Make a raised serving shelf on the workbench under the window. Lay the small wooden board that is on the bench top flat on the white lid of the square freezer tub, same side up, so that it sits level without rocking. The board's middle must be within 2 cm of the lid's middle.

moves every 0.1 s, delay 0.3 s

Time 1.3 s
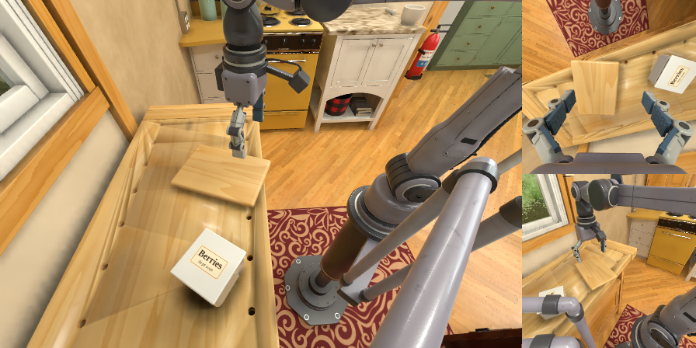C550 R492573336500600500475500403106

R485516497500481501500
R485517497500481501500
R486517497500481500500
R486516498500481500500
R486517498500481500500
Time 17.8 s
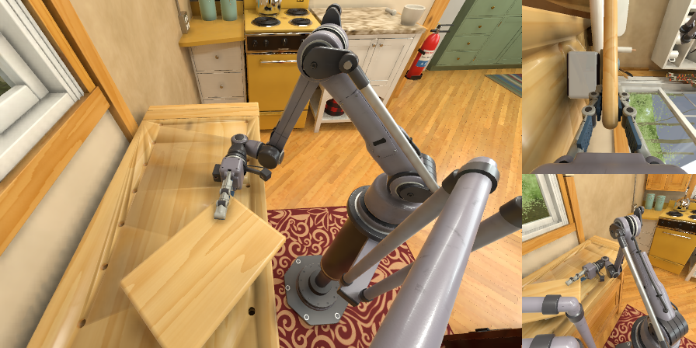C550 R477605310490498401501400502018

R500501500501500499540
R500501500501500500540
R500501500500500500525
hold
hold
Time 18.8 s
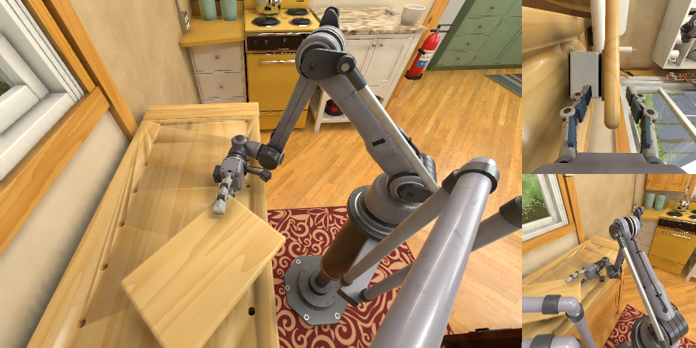C550 R477605310490498401500400502060

R476497529501503500500
R476498528
R480499523500502500500
R485499518500502500500
R491499510
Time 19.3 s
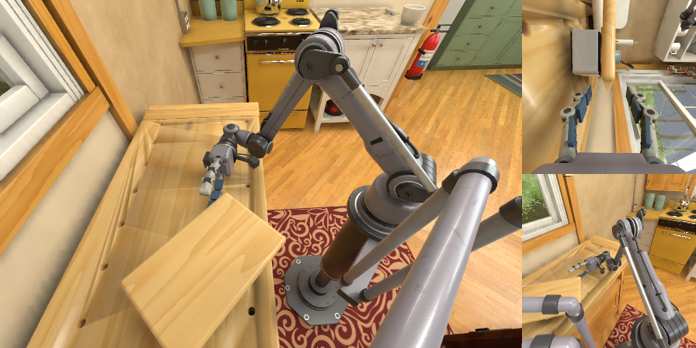C550 R467604322486499401500400501060

R497500503
R500500500500501500500
hold
hold
hold
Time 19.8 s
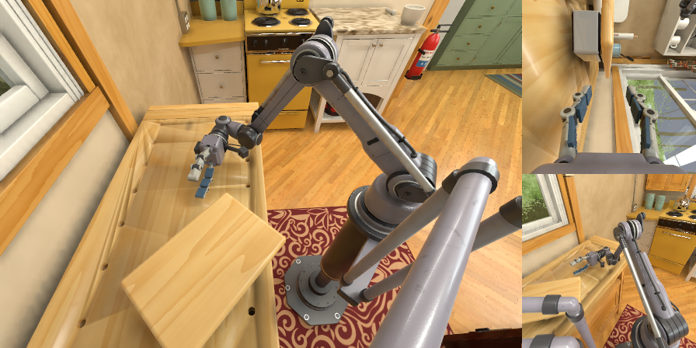C550 R460604330485500401500400500060

hold
hold
hold
hold
hold
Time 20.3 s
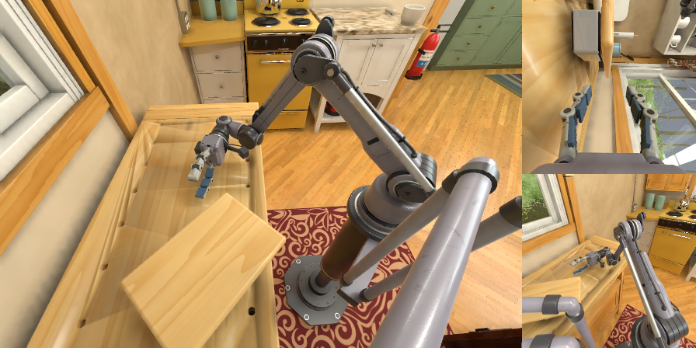C550 R460604330484500401500400500060

hold
hold
hold
hold
hold
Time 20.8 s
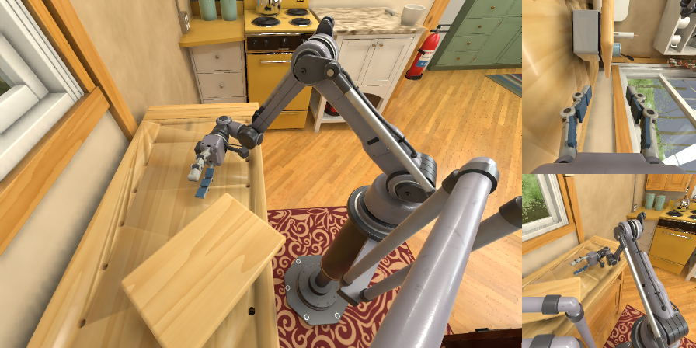C550 R460604330484500401500400500060

done
